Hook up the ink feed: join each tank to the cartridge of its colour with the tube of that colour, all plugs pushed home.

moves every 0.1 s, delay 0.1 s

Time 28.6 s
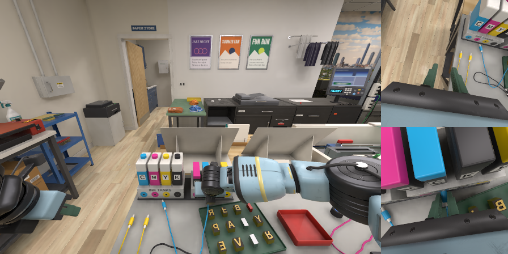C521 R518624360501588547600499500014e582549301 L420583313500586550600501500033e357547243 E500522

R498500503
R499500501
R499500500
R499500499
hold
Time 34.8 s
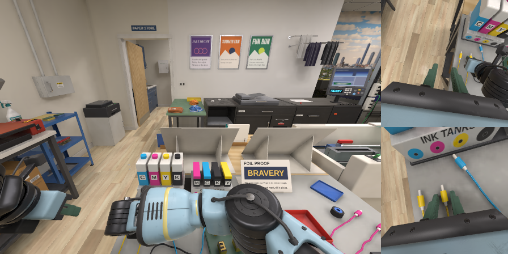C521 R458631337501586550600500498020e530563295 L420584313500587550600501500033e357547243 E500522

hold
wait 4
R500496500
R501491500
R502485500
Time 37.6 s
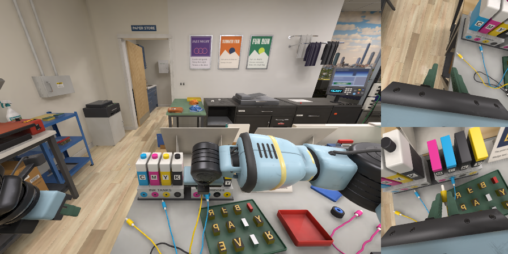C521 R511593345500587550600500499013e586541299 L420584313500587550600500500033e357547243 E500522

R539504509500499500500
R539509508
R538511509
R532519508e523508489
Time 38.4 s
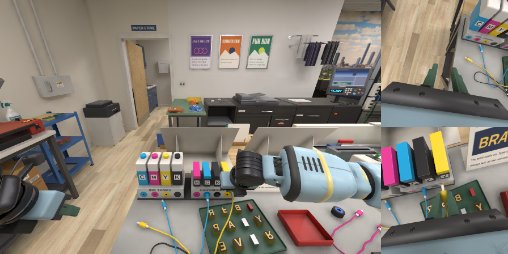C521 R539606352500587550600501500013e607548290 L420583313500587550600501500033e357547243 E500522

R501533503e497514501
R500526502
R500521501
R501517500
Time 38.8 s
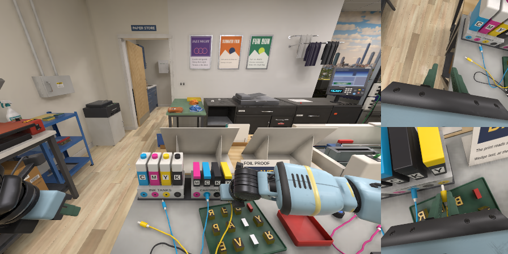C521 R540620353500586550600500500013e606555290 L420583313500586550600501500033e357547243 E500522

R501510501
R501505500
hold
R500500500
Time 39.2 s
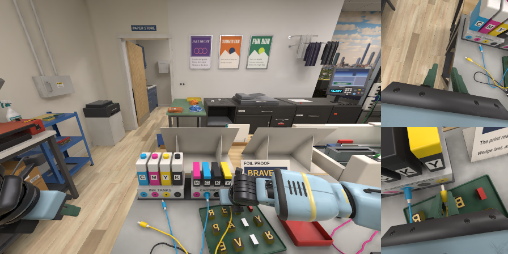C521 R540625353500587550600500500013e606558290 L420584313500587550600501500033e357547243 E500522

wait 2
R501499502
R501498503
R501498504
R501498504
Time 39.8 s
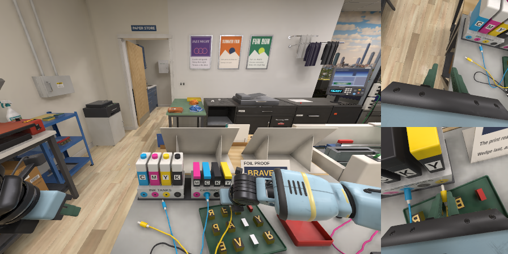C521 R540625354500587550600500500013e606558290 L420584313500587550600501500033e357547243 E500522

R500499504
R499499504
R499500504
R500500504
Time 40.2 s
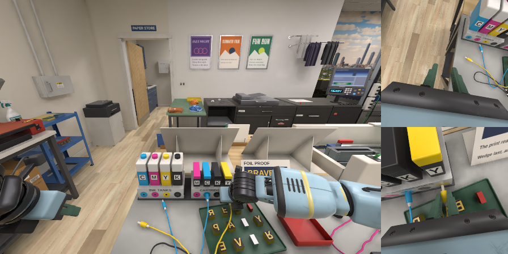C521 R540625356500587550600500500013e605558291 L420584313500587550600501500033e357547243 E500522

R500500503
R500499503
R500499504
R500499505
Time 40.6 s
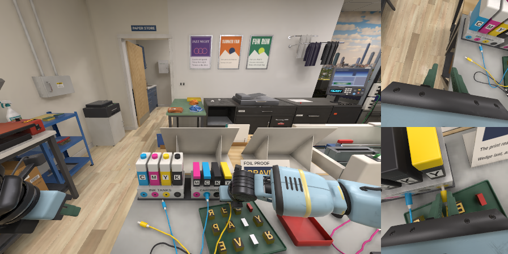C521 R540625357500587550600500500013e605558291 L420584313500587550600501500033e357547243 E500522

R500499505
R500499505
R500499505
R500499506
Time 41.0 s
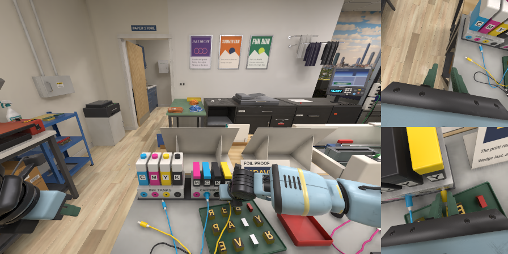C521 R540625358500587549600500500013e604558292 L420584313500587550600501500033e357547243 E500522

R500499507
R500499507
R500499508
R501500509
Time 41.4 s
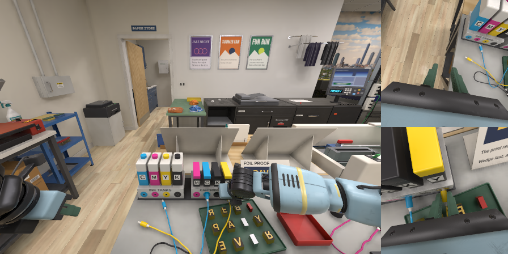C521 R540625359500587549600500500013e604558292 L420583313500586550600501500033e357547243 E500522

hold
hold
R501500503
R501500502
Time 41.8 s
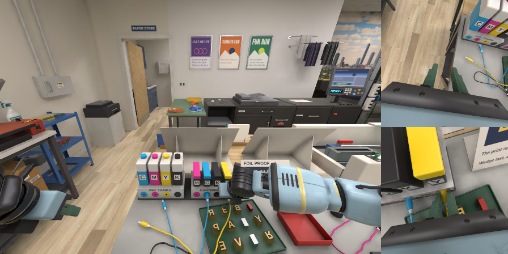C521 R541625360500587549600500500013e603558292 L420584313500586550600501500033e357547243 E500522

R501500500e501497500
R500500499
hold
hold
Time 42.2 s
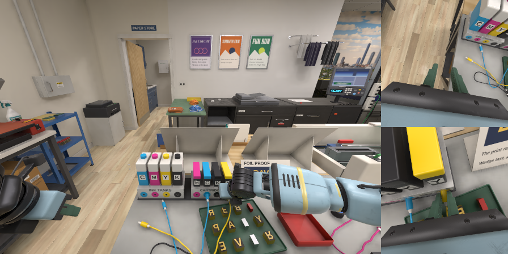C521 R541624359500587550600501500013e604557292 L420584313500587550600501500033e357547243 E500522

hold
hold
hold
R500500499500500500519
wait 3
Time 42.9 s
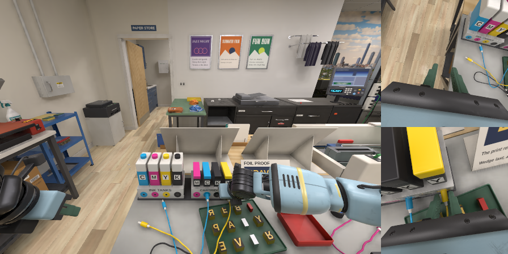C521 R540625359500587550600501500029e604557292 L420583313500587550600501500033e357547243 E500522

hold
hold
R500496498 L504501502500499500500
R500492496 L509503505500498500500
R501485494 L514505508500497500500
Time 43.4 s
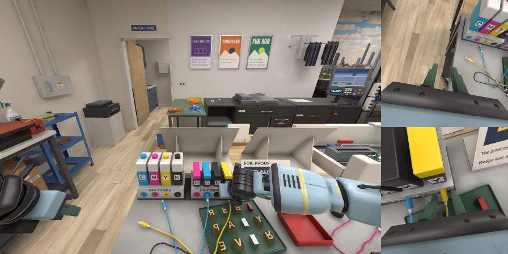C521 R541624359500586550600500500032e604557292 L420584313500587550600500500033e357547244 E500522

R502480492 L518506510500496500500
R504475489 L523508513500495500500
R506472487 L526510516500494500500
R511469485e516481489 L531512519500493500500
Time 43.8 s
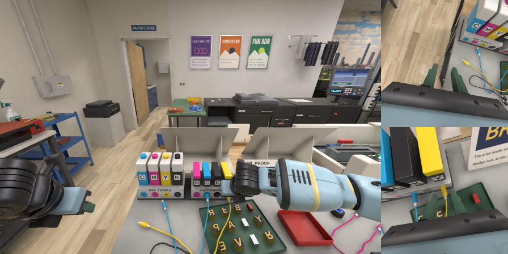C521 R541616355500586550600501500032e607553290 L428586318497587550600500506033e362547255 E500522

R516466484 L535514521500492500500
R523468482 L536515521501491500500
R530472482 L535518520500491500500
R535477483 L533518520500492500500e535504535
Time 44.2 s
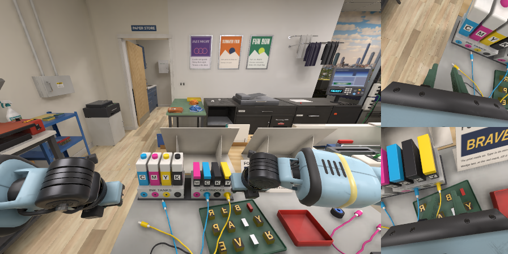C521 R548602348500586550600501500032e616546284 L442592327491587549598500518033e374548275 E500522

R537480485 L532519520500493500500
R539484486e527494468 L531519520501493500500
R539486487 L531520520501493499500
R540487487 L530523522500493499500
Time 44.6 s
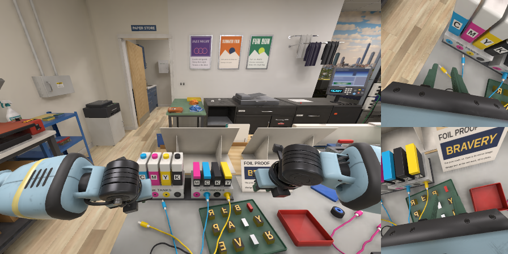C521 R564593341500586550600501500032e628543270 L456600335485587548596501530033e390550289 E500522

R540487488 L529524522500494500500
R536489489 L525524520501495500500
R530490491 L520522517501497500500
R525491493 L513522514500498500500
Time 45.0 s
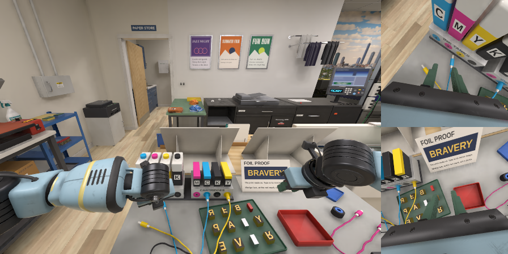C521 R581587336499586550600501500032e637544256 L468610344480587546592500539033e405556297 E500522

R521492495 L509520511
R516495496 L506517507
R511497496 L504511504
R505498497 L502506502
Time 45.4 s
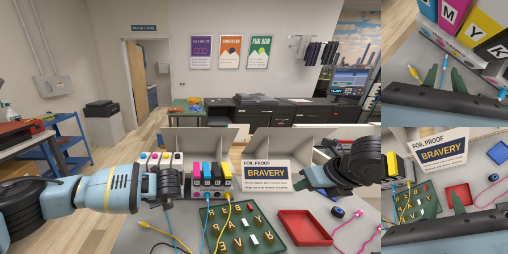C521 R590584333499586550600501500032e641545248 L473619349479587546591501540033e412561299 E500522

hold
R500500500
hold
hold
L499503501500499500500
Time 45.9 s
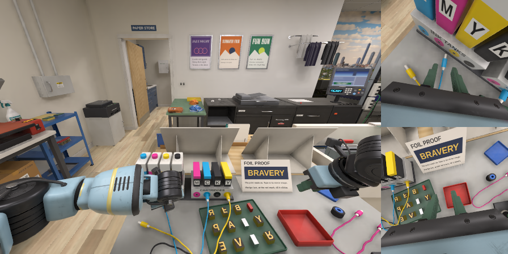C521 R591583333500586550600501500032e641545247 L474621350480587546592500540033e413561299 E500522

L499507502
L498511503
L497513505
L496515506500499499500
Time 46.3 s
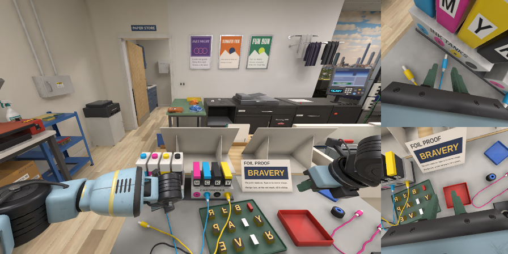C521 R591583333500586550600501500032e641545247 L473624351479587546591500541033e413563299 E500522

L496515506
L497513505
L498509504
hold
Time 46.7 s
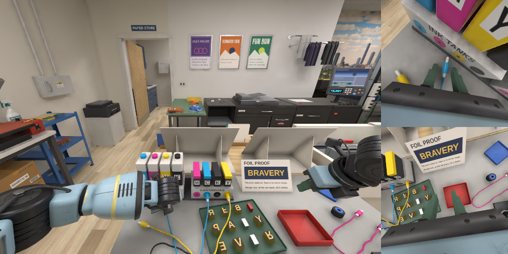C521 R591583333500587550600501500032e641545247 L471630353479587545591500542033e413566298 E500522

L500501500
L500500500501500500467
hold
hold
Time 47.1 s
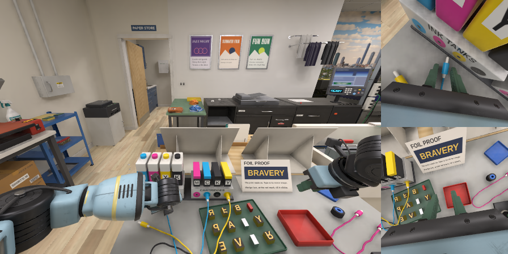C521 R591583333500586550600501500032e641545247 L471630353479586546591499542022e414566298 E500522

hold
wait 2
L500498499
L500494498500501500500
L500490496499503500500
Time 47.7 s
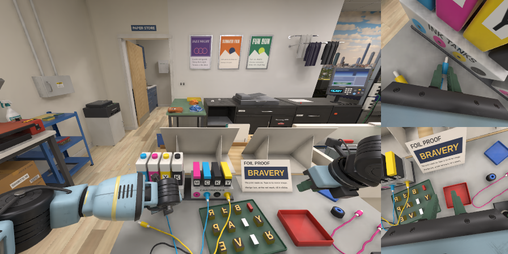C521 R591583333500586550600501500032e641545247 L471630353479586546591499542013e413566298 E500522

L500487495499504500500
L499482494500504500500
L499478493500505500500
L497475491500507501500
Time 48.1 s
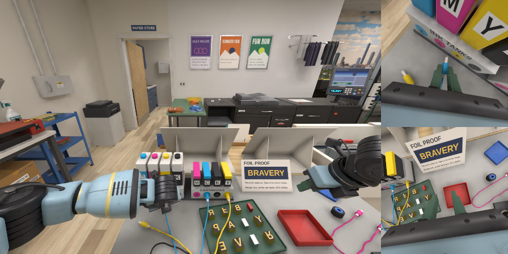C521 R591583333500586550600501500032e641545247 L471624351482587547593499537013e410563298 E500522

L493473491500508501500
L488474491499509500500
L484477492499510500500
L479484495500510500500
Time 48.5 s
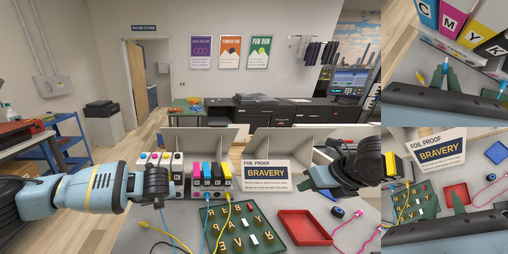C521 R591583333500586550600501500032e641545247 L468613347487587548597500526013e403557296 E500522

L475492498500510500500
L473500502500510500500
L474506505500509500500
L477514507500508500500
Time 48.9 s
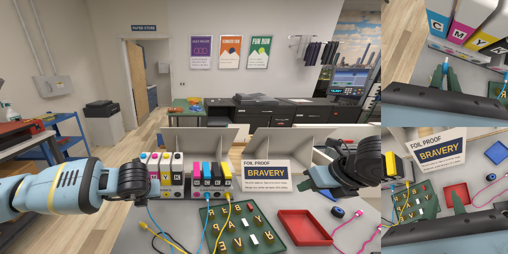C521 R591583333500586550600501500032e641545247 L458609346494586550599500511013e390554289 E500522

L479520508500506500500
L485522508500504500500
L491520509
L495518507500501500500
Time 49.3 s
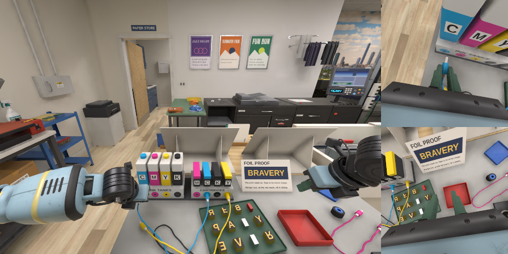C521 R591583333500586550600501500032e641545247 L449617350499587550600500501013e384557284 E500522

L498516504
L499512503
L499508502
L500504502
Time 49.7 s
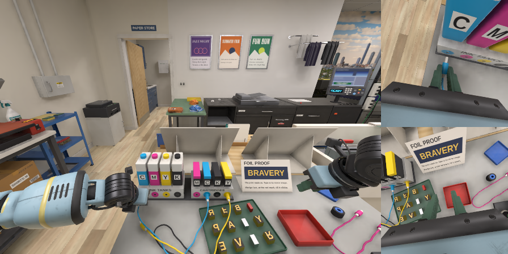C521 R591583333500586550600501500032e641545247 L448623352500587550600500500013e384561284 E500522

hold
L500500500
hold
hold
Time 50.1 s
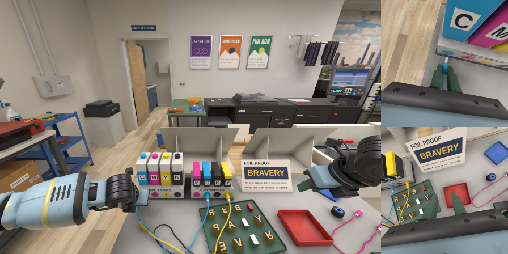C521 R591583333500586550600501500032e641545247 L448625352500587550600500500013e385561284 E500522

hold
L501500501
L501500503
L501499504
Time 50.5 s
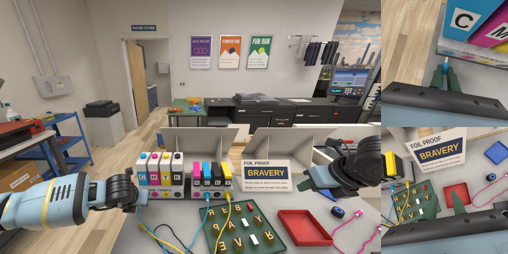C521 R591583333500586550600501500032e641545247 L448625353500587550600500501013e385561284 E500522

L501499503
L501499503
L500500504
L499500504
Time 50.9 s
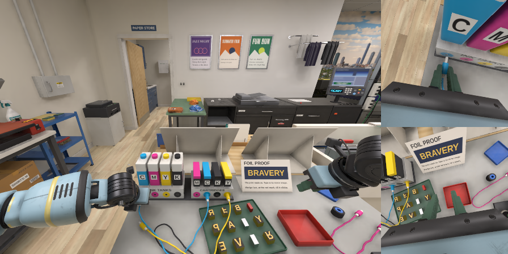C521 R591583333500586550600501500032e641545247 L448624354500587550600500500013e386561285 E500522

L499500504
L500500503
L500500503
L499500504
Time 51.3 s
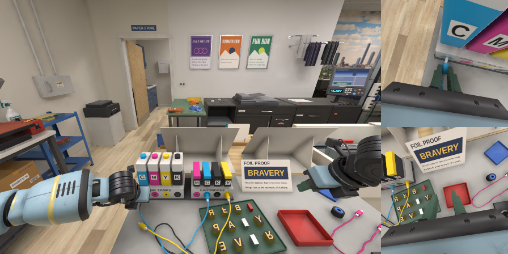C521 R591583333500586550600501500032e641545247 L448624356500587550600500500013e386561285 E500522

L500499505
L500500505
L500500505
L500500505
